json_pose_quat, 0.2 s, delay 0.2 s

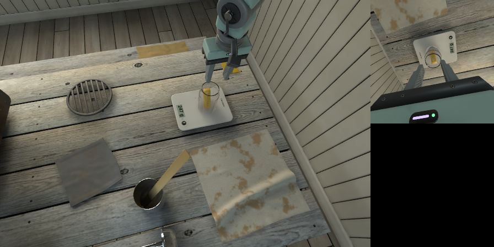R 580 -283 229, 1 10 -99, -100 0 -1, 46. Camera 370 -664 726, 14 44 -89, 97 -24 3
{"arm": {"position": [0.580, -0.283, 0.229], "rotation": [0.038, -0.705, 0.707, 0.033], "gripper": 0.046}}

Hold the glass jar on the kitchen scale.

{"arm": {"position": [0.580, -0.306, 0.262], "rotation": [0.036, -0.705, 0.707, 0.039], "gripper": 0.090}}
